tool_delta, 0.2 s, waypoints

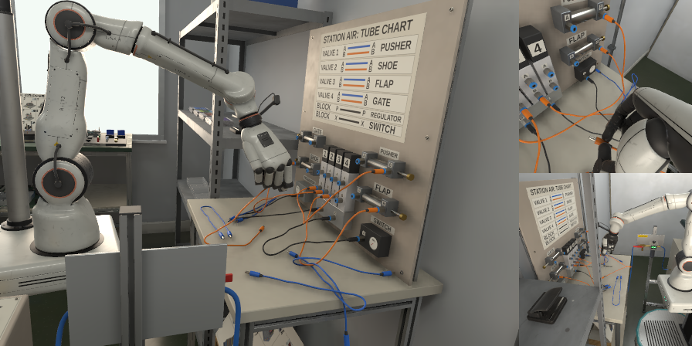R 66 288 1006, 10 90 42, 57 29 -77, 0, tips 25 53 154, 27 78 156, 10 65 88, -15 61 79, -31 60 72. Base. Camera 1311, 2 24 97, 100 -8 0

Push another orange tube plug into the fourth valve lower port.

R549504506516503514500t501515493i502485492r500501500l501499501 B500500500
